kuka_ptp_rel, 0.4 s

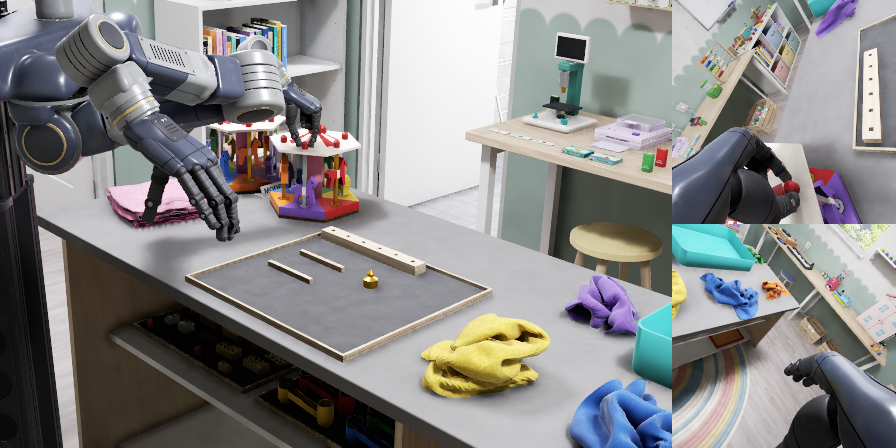R joints 3 106 61 109 -76 -112 -86, 297 -469 386, 1 0 -100, 94 -34 2, 96, tips 15 -12 123, 21 106 124, 4 106 125, -13 107 122, -28 104 102. L joints 83 54 -36 75 59 -90 -42, 385 594 192, 4 4 -100, -100 8 -3, 3, tips 15 -34 124, 15 -60 126, 6 -44 64, -10 -42 57, -22 -42 52. Torso joints 575. Base. Camera 502 -1612 816, -2 94 -35, 100 3 2

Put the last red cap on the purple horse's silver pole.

L: PTP_REL {A1 -0.08, A2 0.15, A3 0.05, A4 -0.04, A5 0.03, A6 -0.08, A7 0.09}
L: GRIP(7.8)
L: SET_thumb({thumb_x -1.0, thumb_y 9.8, thumb_z 2.0})
L: SET_index({index_x -1.2, index_y -11.0, index_z 2.6})
L: SET_ring({ring_x 0.2, ring_y 1.0, ring_z 0.1})
